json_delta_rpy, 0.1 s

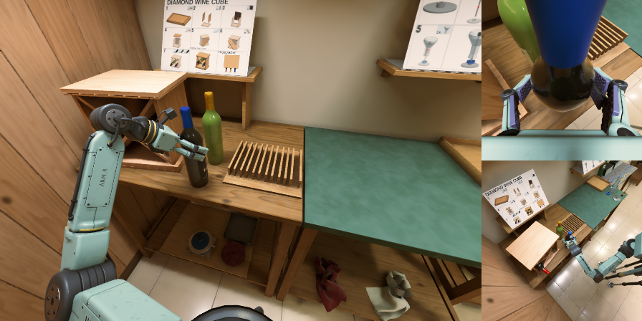R 763 87 161, 42 -64 -64, -84 -55 0, 94. Base. Camera 241 -10 510, 78 -9 -63, -11 -99 0

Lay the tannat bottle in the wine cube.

{"arm": {"position": {"x": -0.2, "y": 0.3, "z": 0.1}, "grip": 0.45}}
